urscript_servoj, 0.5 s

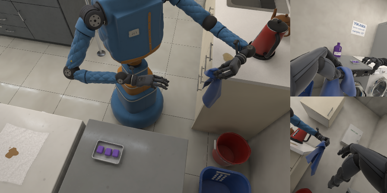R joints 15 45 -41 122 -159 11 -151, 452 -77 1003, 46 61 -64, 53 40 75, 89, tips 17 -6 124, 28 99 125, 6 100 124, -17 100 121. L joints 58 31 -33 48 122 -82 -34, 588 205 1067, -35 -77 -54, -71 59 -38, 4, tips 17 -31 125, 24 -51 125, 6 -51 125, -13 -48 121. Torso joints 422. Camera 939 -480 1888, -45 28 -85, 54 84 -1
servoj([0.2672, 0.7923, -0.7142, 2.1293, -2.7693, 0.1843, -2.6411]) # right
rq_move(18) # right
set_thumb([0.017, -0.006, 0.124]) # right
set_index([0.028, 0.099, 0.125]) # right
set_middle([0.006, 0.100, 0.124]) # right
set_ring([-0.017, 0.100, 0.121]) # right
servoj([1.0169, 0.5337, -0.5757, 0.8365, 2.1221, -1.4258, -0.5980]) # left
rq_move(245) # left
set_thumb([0.017, -0.031, 0.125]) # left
set_index([0.024, -0.051, 0.125]) # left
set_middle([0.006, -0.051, 0.125]) # left
set_ring([-0.013, -0.048, 0.121]) # left
set_torso([0.422])

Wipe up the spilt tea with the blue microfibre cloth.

servoj([0.2007, 0.6981, -0.6791, 2.0628, -2.6567, 0.2284, -2.5028]) # right
rq_move(19) # right
set_index([0.029, 0.099, 0.125]) # right
servoj([1.2749, 0.4423, -0.7084, 0.4622, 1.9255, -1.6170, -0.9305]) # left
rq_move(255) # left
set_thumb([0.019, -0.057, 0.116]) # left
set_index([0.023, -0.038, 0.120]) # left
set_middle([0.006, -0.045, 0.122]) # left
